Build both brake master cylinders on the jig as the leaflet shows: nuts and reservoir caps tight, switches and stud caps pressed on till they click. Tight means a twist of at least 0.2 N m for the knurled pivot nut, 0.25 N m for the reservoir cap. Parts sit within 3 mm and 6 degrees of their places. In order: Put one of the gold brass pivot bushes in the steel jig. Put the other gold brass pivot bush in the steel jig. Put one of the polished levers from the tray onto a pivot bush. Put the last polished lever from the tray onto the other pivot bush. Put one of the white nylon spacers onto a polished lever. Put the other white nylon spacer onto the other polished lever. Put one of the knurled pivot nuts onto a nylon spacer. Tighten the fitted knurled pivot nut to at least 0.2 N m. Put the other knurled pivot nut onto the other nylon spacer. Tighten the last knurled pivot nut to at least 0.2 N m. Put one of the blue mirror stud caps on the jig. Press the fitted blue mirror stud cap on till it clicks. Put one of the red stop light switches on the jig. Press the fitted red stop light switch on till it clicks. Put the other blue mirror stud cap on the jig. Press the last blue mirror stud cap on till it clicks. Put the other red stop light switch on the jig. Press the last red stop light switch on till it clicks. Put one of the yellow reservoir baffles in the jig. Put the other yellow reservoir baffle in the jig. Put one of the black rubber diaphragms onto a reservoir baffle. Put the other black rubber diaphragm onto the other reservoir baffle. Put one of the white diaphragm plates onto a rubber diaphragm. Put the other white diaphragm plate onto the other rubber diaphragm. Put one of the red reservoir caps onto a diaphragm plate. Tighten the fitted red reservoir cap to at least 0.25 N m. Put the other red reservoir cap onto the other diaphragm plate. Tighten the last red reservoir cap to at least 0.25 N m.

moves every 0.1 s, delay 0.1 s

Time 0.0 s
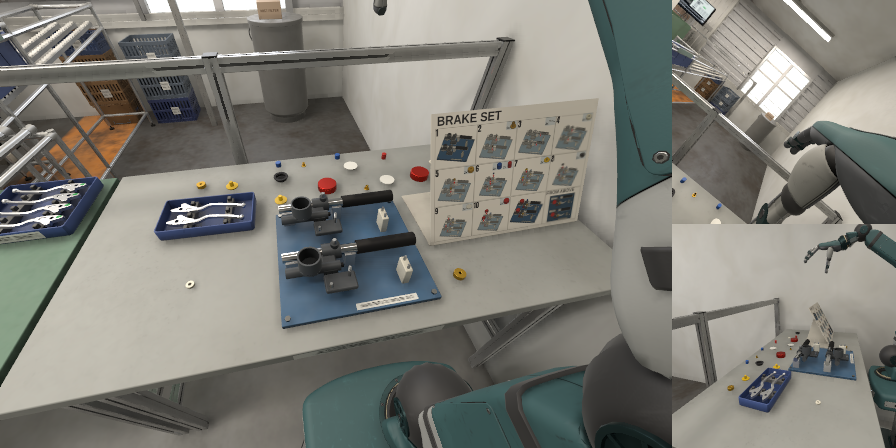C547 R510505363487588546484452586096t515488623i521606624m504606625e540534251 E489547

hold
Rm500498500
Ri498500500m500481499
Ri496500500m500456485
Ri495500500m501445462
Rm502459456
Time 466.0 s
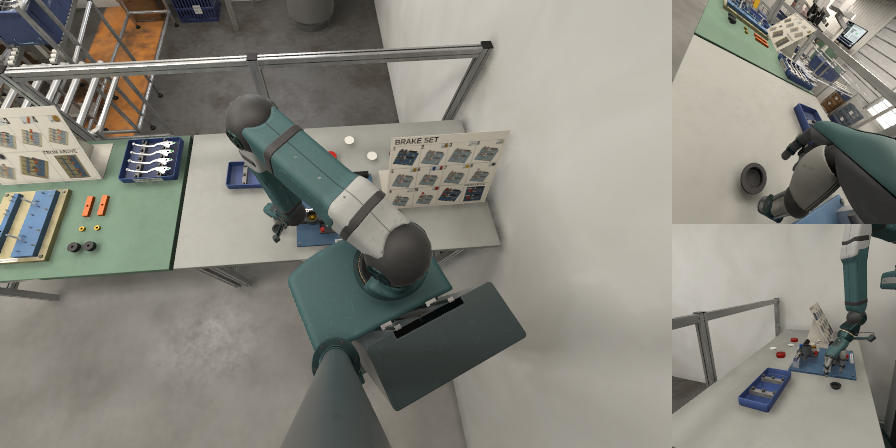C568 R442737347500600500424500565038t515510625i515584626m507544574e461598335 E475568

R496520496500499500500
R499515499
R501511500
R501506499
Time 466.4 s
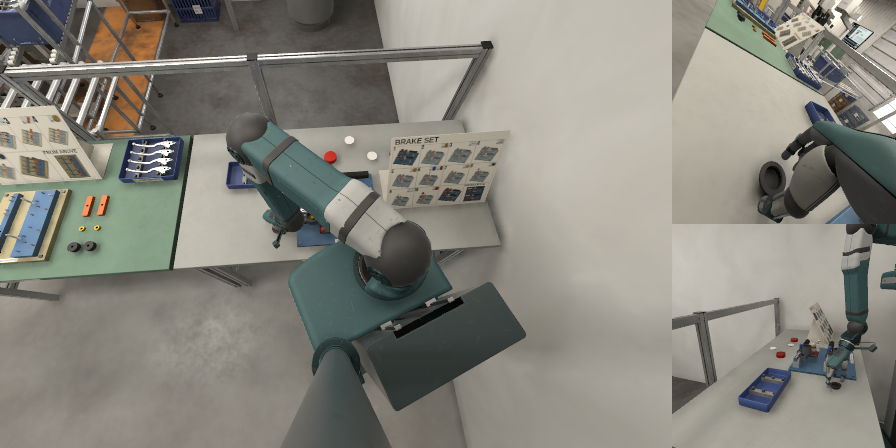C568 R441746345500600500422500563038t515510625i515584626m507544574e460605335 E475568

R500503500
hold
hold
hold
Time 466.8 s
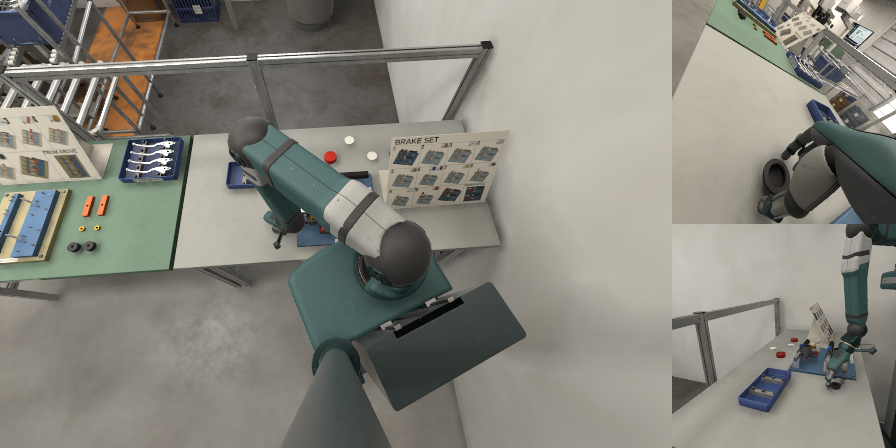C568 R441746345500600500422500563037t515511625i515583626m507544574e460606335 E475568

Rt500503500i500496500
hold
Ri500496500
Rt500503500i499495500
Rt500503500i499495500
Rt500504500i500494500
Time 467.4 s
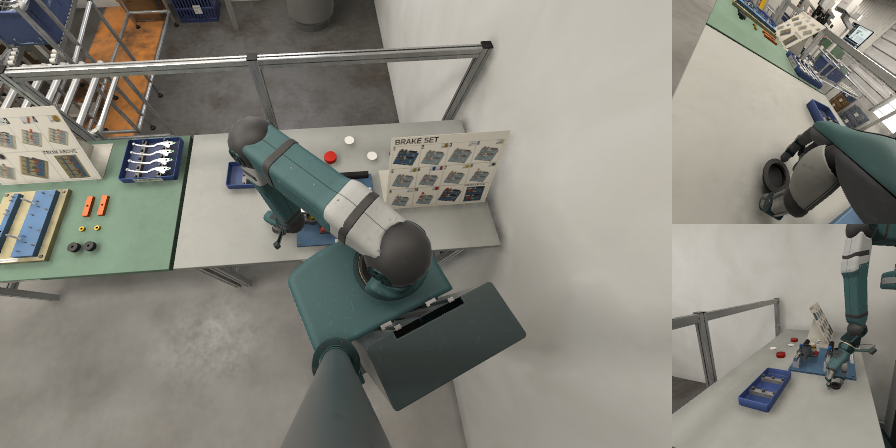C568 R441746345500600500422500563032t515514625i515577626m507544574e460606335 E475568

Rt500504500i500493500
Rt500504500i500493500
Rt500502499i500497499
Rt501506499i501494499m500500498
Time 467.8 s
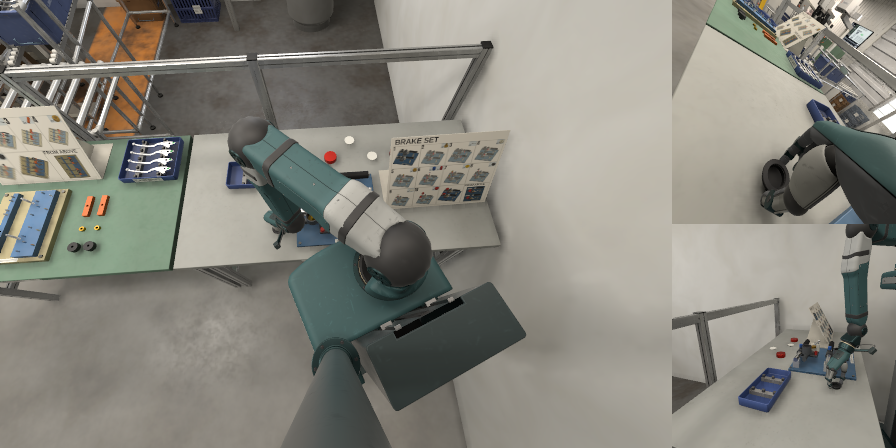C568 R441746345500600500422500563027t515516625i515572626m507544574e460606335 E475568

Rm500500497
Rt501507499i501494499m500500497
Rm500500497
R500498500
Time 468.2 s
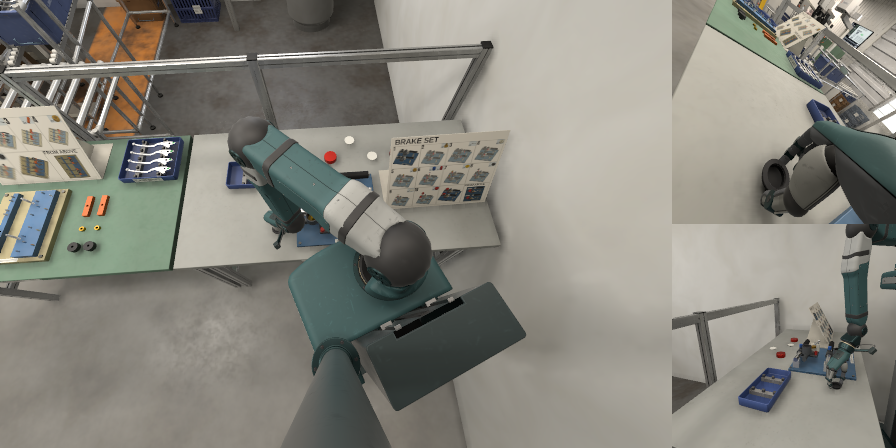C568 R441746345500600500422500563026t515517624i515572626m507544570e460606335 E475568

R500489500t500506500m500500497
R501478501
R505466502497501496500
R510459502494503493500
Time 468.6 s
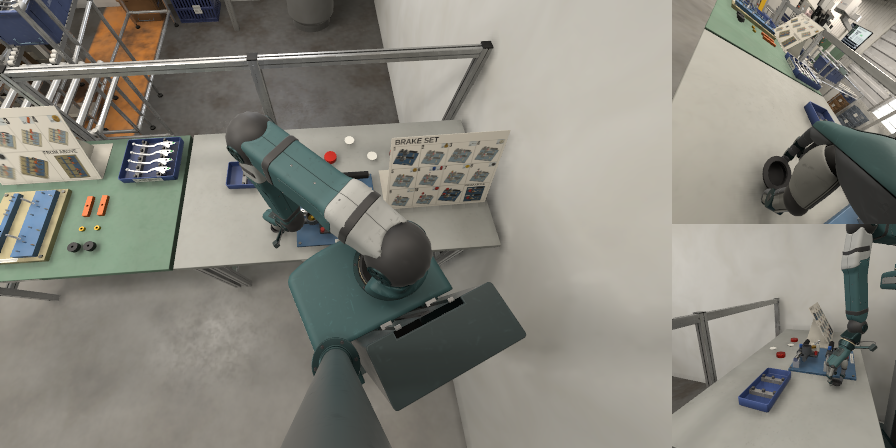C568 R442738346502600498423503564024t515518625i515571625m507544567e461597335 E475568

R518457503493504493500
R524459504494505493500
R528461505495506495500
R530463505496507496500
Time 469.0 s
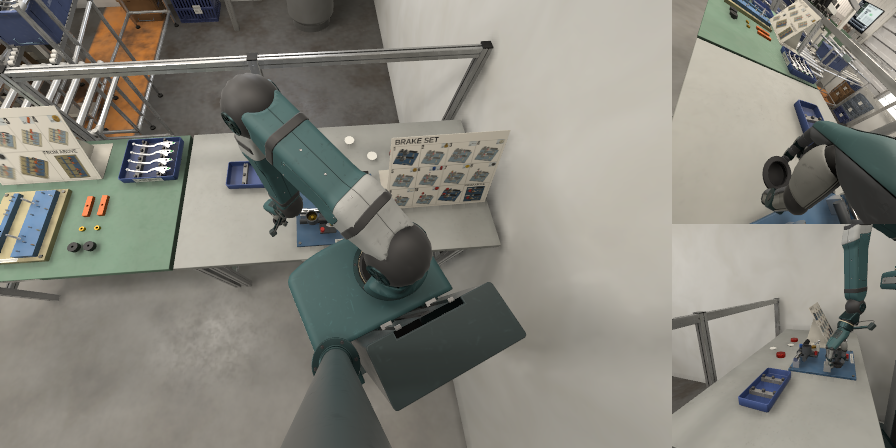C568 R450722347510599490428514568024t515518625i515571625m507544567e470576335 E475568

R533466506498508498500
R537470506501509501500
R542480503504510504500
R544492500507510505500
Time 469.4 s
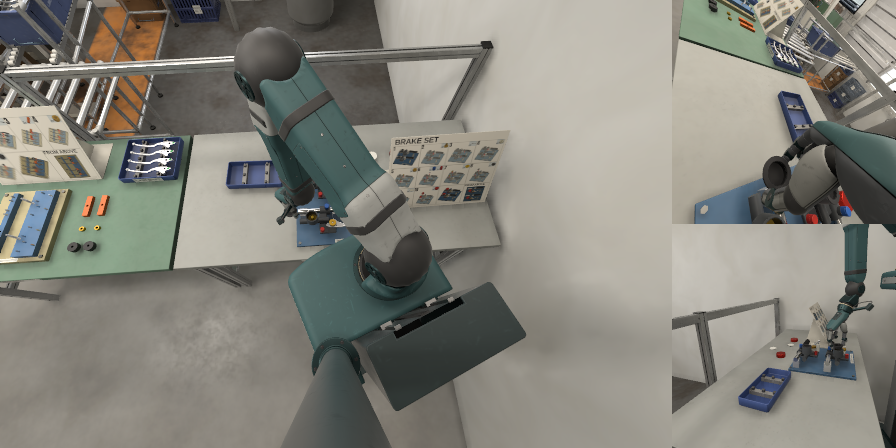C568 R466708348508599490438513577024t515518625i515571625m507544567e481564336 E475568

R536506498508508506500
R525515498508506505500
R513519499505503503500
R505517501
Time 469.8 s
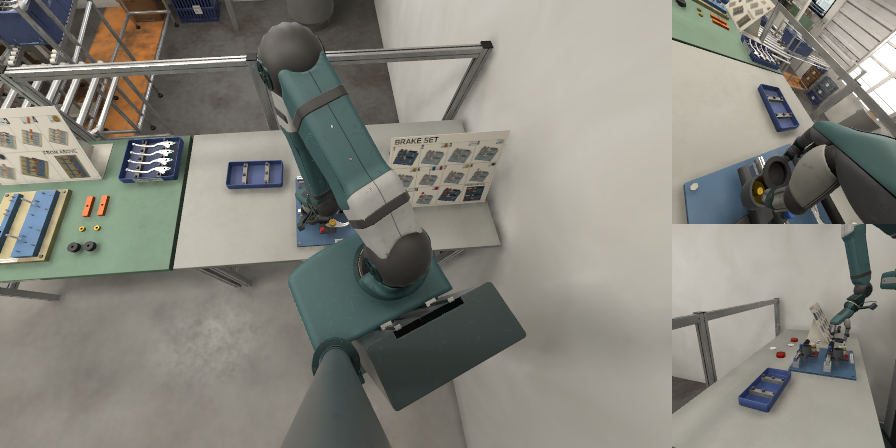C568 R477713347500600499445501583024t515518625i515571625m507544567e483575345 E475568

R501512501501500500500
R501507500
hold
hold
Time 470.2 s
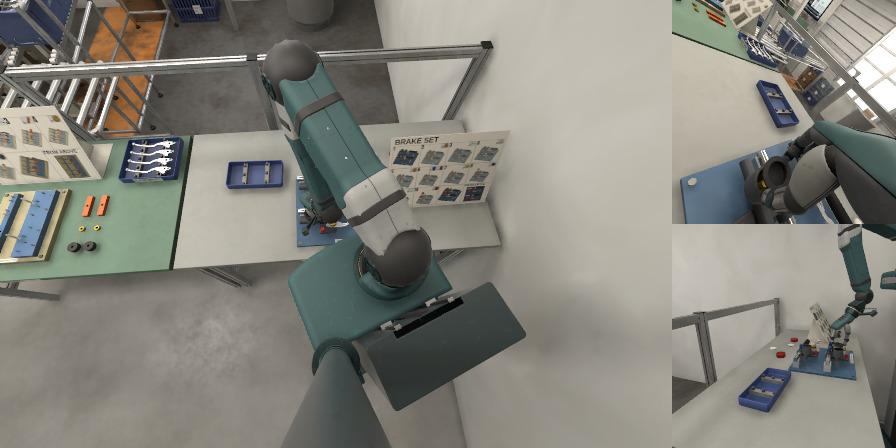C568 R477716348500600500445500583024t515518625i515571625m507544567e482579347 E475568

R500500500
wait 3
R501501500
R503502501500501500500
R503503502
R502505502500501500500
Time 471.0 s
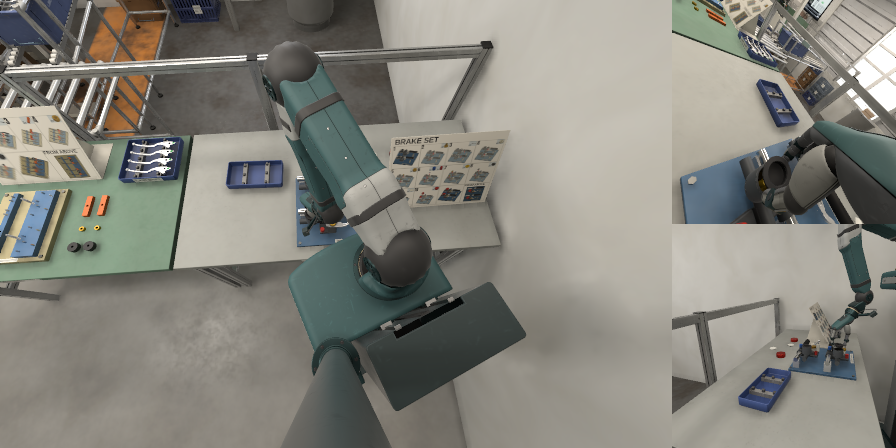C568 R478717348500600500445500584024t515518625i515571625m507544567e483580348 E475568

R501505501
R500504500
R500504500
R500504500
